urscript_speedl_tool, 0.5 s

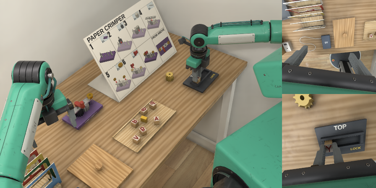R 176 966 1084, 0 100 0, 62 0 79, 19. L -288 717 603, 0 100 0, 82 0 57, 110. Camera 1013, -4 70 72, 100 6 0

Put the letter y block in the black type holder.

speedl(in_tool([0.001, 0.002, 0.013, 0.00, 0.00, -0.02]), a=5) # right
rq_move(219) # right
speedl(in_tool([0.000, 0.000, 0.000, 0.00, 0.00, 0.00]), a=5) # left
rq_move(0) # left
